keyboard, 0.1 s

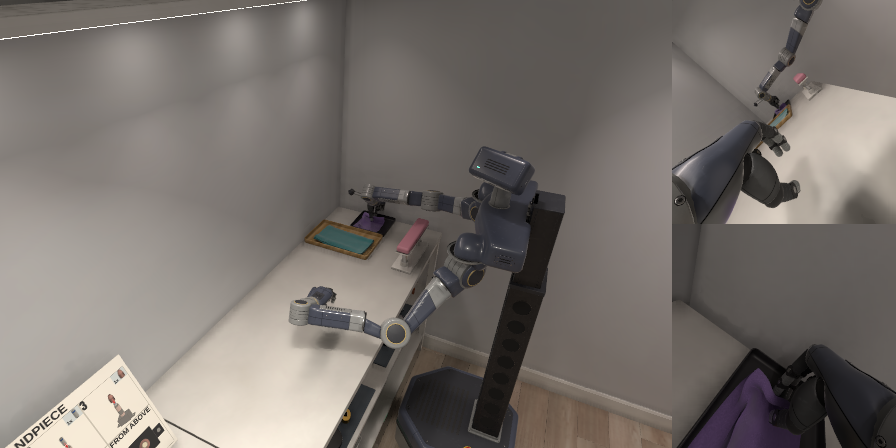R 221 1144 2037, 5 99 10, 42 -11 90, 15, tips 11 11 124, 21 41 122, 5 42 121, -10 43 56, -22 42 51. L -7 1093 1259, 11 88 47, -42 47 -78, 44, tips 15 -17 124, 24 -76 125, 6 -76 126, -10 -40 66, -21 -39 60. Base. Camera 1179, 1 51 86, 100 -2 0

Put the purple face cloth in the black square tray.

R> r7 x1
